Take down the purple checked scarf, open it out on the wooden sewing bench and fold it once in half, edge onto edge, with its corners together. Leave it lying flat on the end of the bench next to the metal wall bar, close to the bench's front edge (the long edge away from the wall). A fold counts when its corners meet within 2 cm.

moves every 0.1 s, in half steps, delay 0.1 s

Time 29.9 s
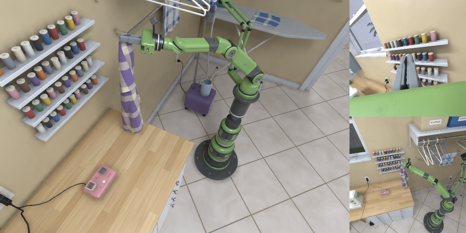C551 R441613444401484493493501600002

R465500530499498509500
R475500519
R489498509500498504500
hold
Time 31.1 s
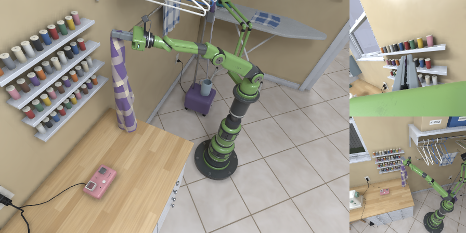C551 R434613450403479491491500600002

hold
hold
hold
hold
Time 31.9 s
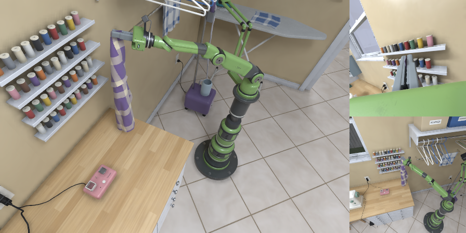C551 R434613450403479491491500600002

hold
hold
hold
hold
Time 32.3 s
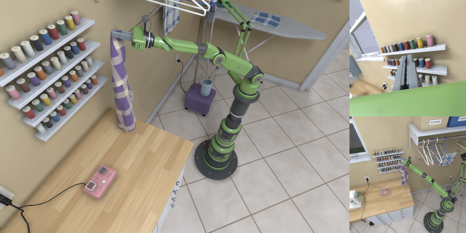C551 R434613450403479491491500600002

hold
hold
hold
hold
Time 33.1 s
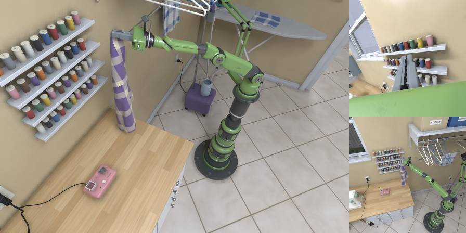C551 R434613450403479491491500600002

hold
hold
hold
hold
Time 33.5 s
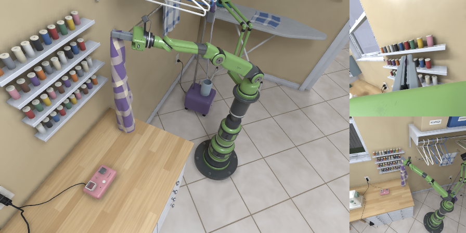C551 R434613450403479491491500600002

hold
hold
hold
hold
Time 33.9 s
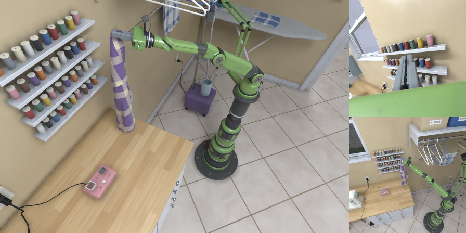C551 R434613450403479491491500600002

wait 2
R505510491497504497500
R511520485491508495500
R521534472487512495500
R528544462483514496500
R535556453478516498500
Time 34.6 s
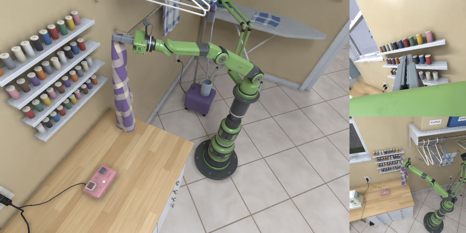C551 R437618446402482498497507600002

R539566449472518501500
R541574448470516506500
R539578449470514510500
R538580452470514512500
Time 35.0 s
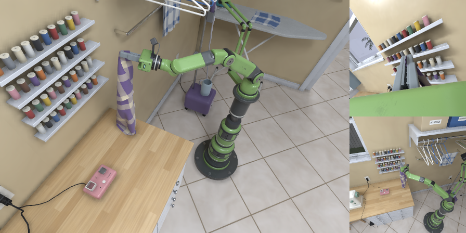C551 R445632435403481513508526596002

R538580452469514513500
R539582453467512514500
R537580454467510514500
R538580452469506513500
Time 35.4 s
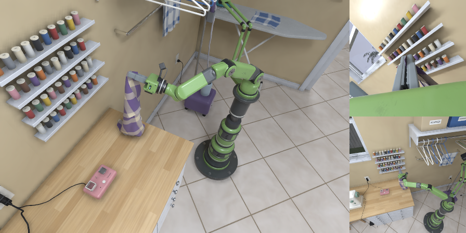C551 R453648425406476526512547587002

R539578449468502511500
R540578446464498508500
R540576444464494506500
R539574443464492506500
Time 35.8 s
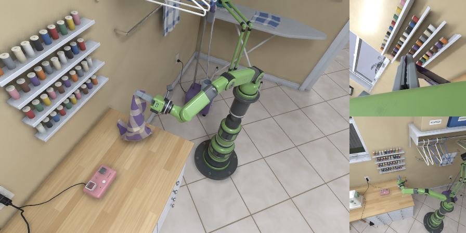C551 R461664415408476532508567574002

R541576442464490506500
R540572444466490506500
R538568450468492507500
R529552460474494506500
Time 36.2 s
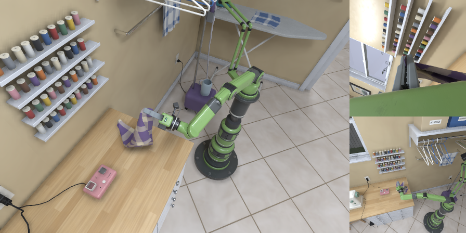C551 R469679403407480531501583555002

R519536473482496503500
R509518485
R504508494496498502500
hold
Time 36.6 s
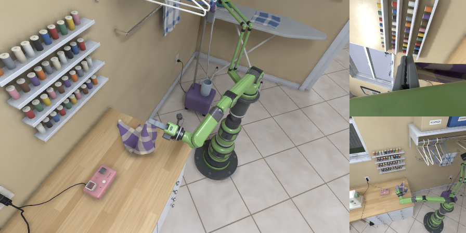C551 R473686398407481531498589546002

hold
hold
hold
hold
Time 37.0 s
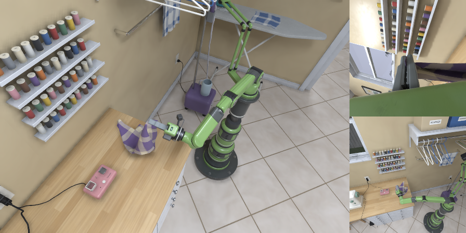C551 R473686398407481531497589545002

hold
hold
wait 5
R504506505494502500500
R511514511488504503500
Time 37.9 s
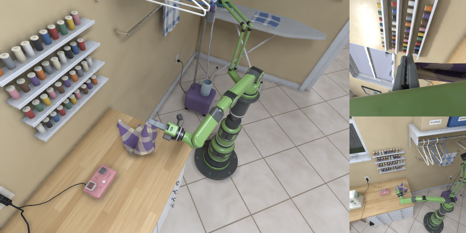C551 R473686399407481532497590544002

R519526520482508508500
R526534530474512511500
R531544537469514513500
R536546539464516513500
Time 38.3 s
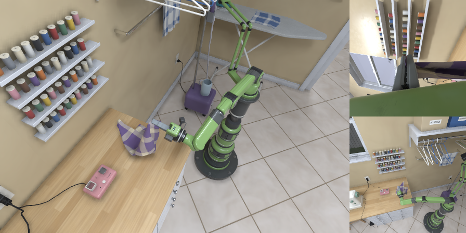C551 R478693404411481541493595529002

R539550542466518512500
R543554541467520509500
R545556540470520506500
R543552536474520504500
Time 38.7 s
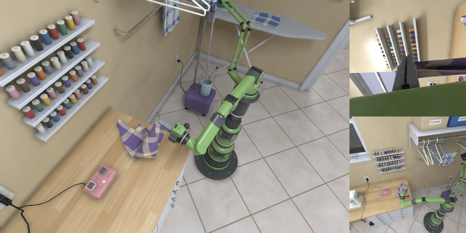C551 R486703412418486556489599508002

R534538529481516501500
R523526519487510501500
R510512509
hold
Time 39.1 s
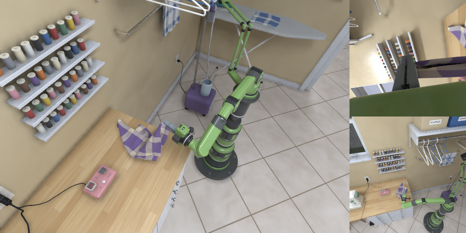C551 R492709416423491563488599499002

hold
R500500500
hold
hold
hold
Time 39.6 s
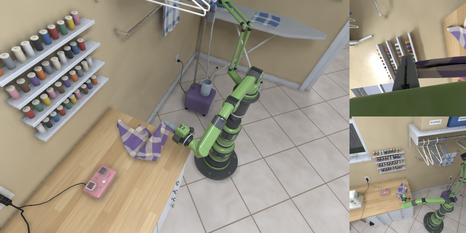C551 R492709416423491563488599499002

R504506498500498496500
R509516496502496490500
R520528490506492482500
R530538488507488475500
R536546487508484468500
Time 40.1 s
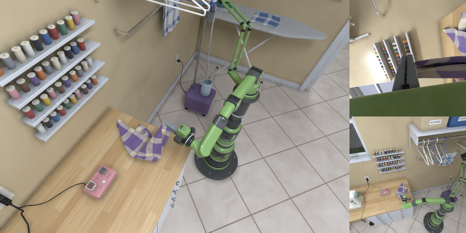C551 R494713415420496560496600502002

R538552486510484466500
R539554484511484465500
R539554484511484465500
R539552484511482465500
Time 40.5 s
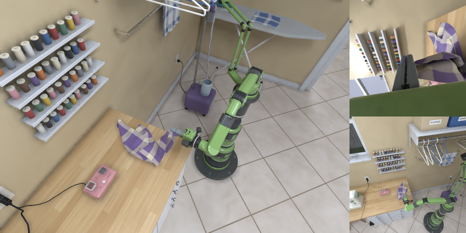C551 R502723412414511551519598510002

R540552486511482465500
R540552486511482465500
R539552484512482467500
R538552482513480469500
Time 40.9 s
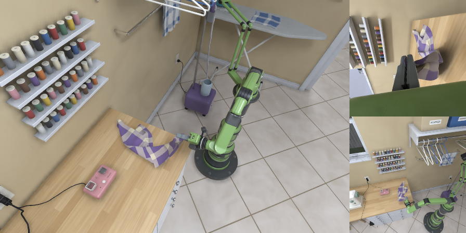C551 R510734409413528541540589522002

R537550480514478470500
R535550481514474472500
R537550480515472474500
R537550480515472474500
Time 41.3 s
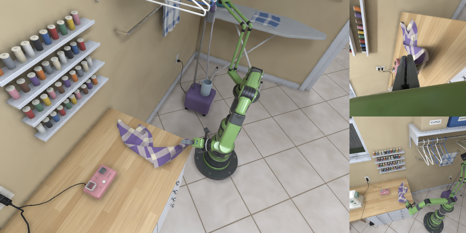C551 R518745405414542530551577538002

R536548478515474474500
R536548478513474475500
R536550478513472475500
R538550482514472472500
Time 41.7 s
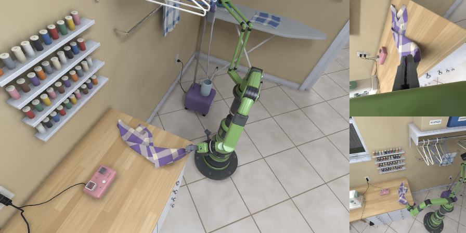C551 R525755401418554519554563556002

R537550480514472472500
R537548480515472474500
R537548480513472475500
R536546483514474477500
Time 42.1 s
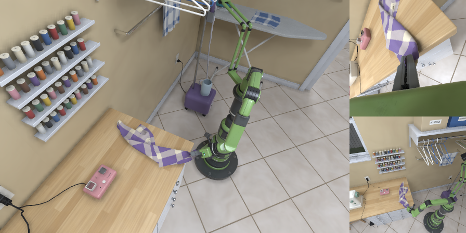C551 R533765397426567510552546572002

R534542484512476478500
R525532487510482483500
R516520491506488489500
R507510495
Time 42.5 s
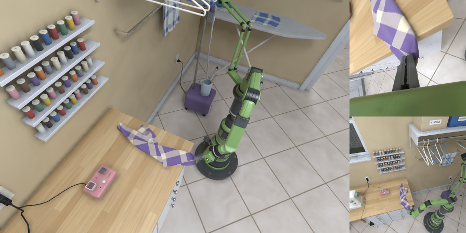C551 R539772394435576506546533582002

hold
R500500500
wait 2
R503498501500500500540
R504496500500500500540
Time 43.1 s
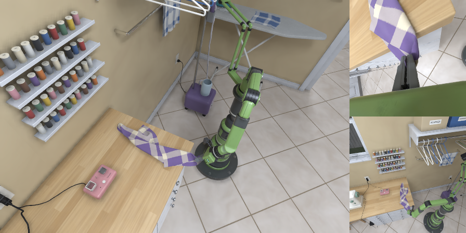C551 R539773394436576505545532583002

R508488499500500500540
R513484499500500500540
R511486500502500499533
hold
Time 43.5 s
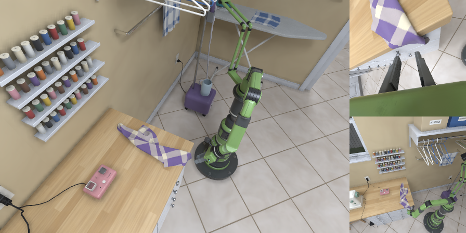C551 R541771393436577505545532583049

R500500500500500500500
hold
hold
hold
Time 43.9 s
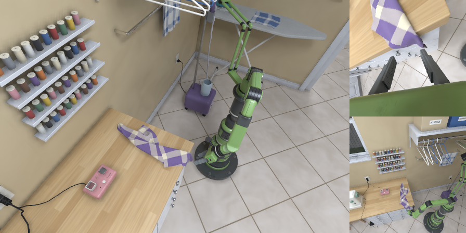C551 R542770394436577505545532583060

hold
hold
hold
R506492500
